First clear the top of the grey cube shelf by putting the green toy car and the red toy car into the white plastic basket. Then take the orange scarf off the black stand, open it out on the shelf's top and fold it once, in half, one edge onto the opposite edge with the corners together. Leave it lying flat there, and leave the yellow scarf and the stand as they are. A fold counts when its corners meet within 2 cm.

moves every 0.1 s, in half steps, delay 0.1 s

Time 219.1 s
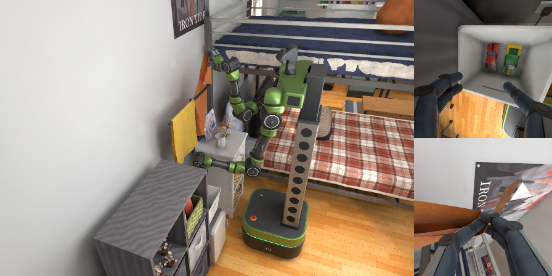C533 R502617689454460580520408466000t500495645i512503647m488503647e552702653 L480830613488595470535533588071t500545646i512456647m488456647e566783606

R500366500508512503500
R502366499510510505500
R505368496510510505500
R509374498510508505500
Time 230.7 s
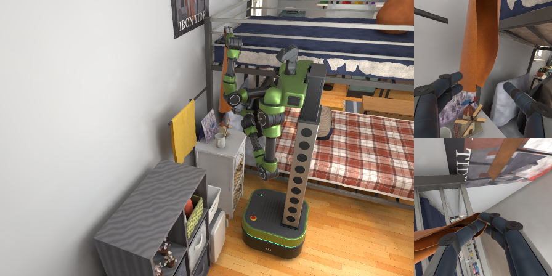C533 R532602739488457590506410458000t500495645i512503647m488503647e538695681 L552732718452496588588498548071t500545646i512456647m488456647e590785597

hold
hold
hold
hold
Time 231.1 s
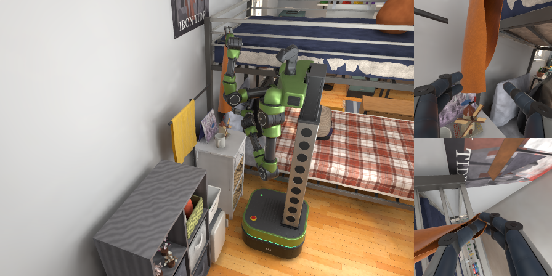C533 R532602739488457590506410458000t500495645i512503647m488503647e538695681 L552732718452496588588498548071t500545646i512456647m488456647e590785597

hold
hold
hold
hold
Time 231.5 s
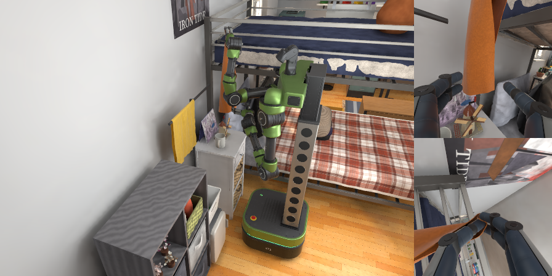C533 R532602739488457590506410458000t500495645i512503647m488503647e538695681 L552732718452496588588498548071t500545646i512456647m488456647e590785597

hold
hold
hold
hold
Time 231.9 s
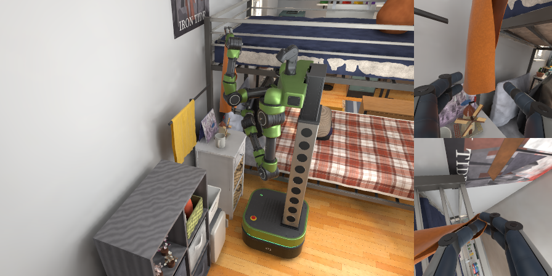C533 R532602739488457590506410458000t500495645i512503647m488503647e538695681 L552732718452496588588498548071t500545646i512456647m488456647e590785597

hold
hold
hold
hold
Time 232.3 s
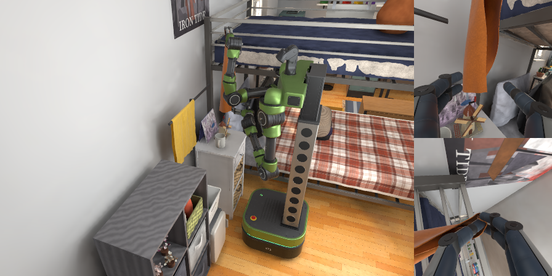C533 R532602739488457590506410458000t500495645i512503647m488503647e538695681 L552732718452496588588498548071t500545646i512456647m488456647e590785597

hold
hold
hold
hold
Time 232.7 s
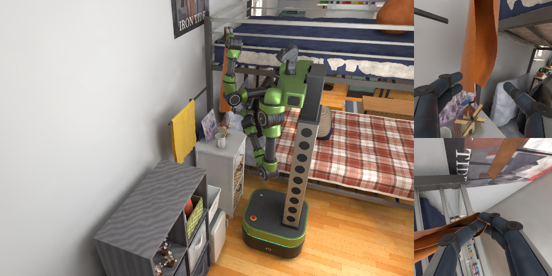C533 R532602739488457590506410458000t500495645i512503647m488503647e538695681 L552732718452496588588498548071t500545646i512456647m488456647e590785597

hold
hold
hold
hold
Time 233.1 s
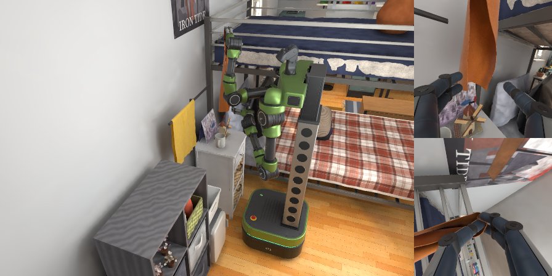C533 R532602739488457590506410458000t500495645i512503647m488503647e538695681 L552732718452496588588498548071t500545646i512456647m488456647e590785597

hold
hold
hold
hold
